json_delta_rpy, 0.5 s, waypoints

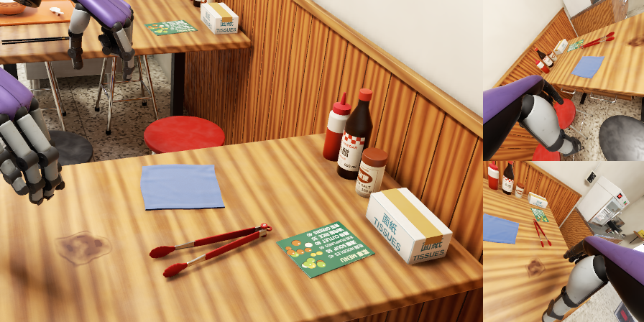R 759 -86 217, 0 0 -100, 100 0 0, 168, tips 26 -18 216, 37 182 218, 7 183 219, -22 184 213, -49 181 180. L 575 480 167, -2 2 -100, -99 -11 2, 84, tips 27 -4 217, 26 -152 219, 11 -77 130, -17 -70 116, -37 -68 105. Camera 1494 -810 856, -30 80 -53, 91 40 8

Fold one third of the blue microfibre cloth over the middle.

{"right": {"position": {"x": 0.3, "y": -0.1, "z": -0.4}, "rotation": {"roll": -0.1, "pitch": 0.2, "yaw": 0.1}}, "left": {"position": {"x": 104.3, "y": -34.8, "z": -11.5}, "rotation": {"roll": -0.5, "pitch": -2.5, "yaw": 6.7}, "grip": 0.31, "thumb": {"thumb_x": 0.0, "thumb_y": -22.8, "thumb_z": 0.0}, "index": {"index_x": 0.0, "index_y": 24.4, "index_z": -5.0}, "middle": {"middle_x": 0.3, "middle_y": 0.7, "middle_z": 0.3}, "ring": {"ring_x": -0.1, "ring_y": -0.1, "ring_z": 0.1}, "little": {"little_x": 0.0, "little_y": -0.1, "little_z": 0.5}}}
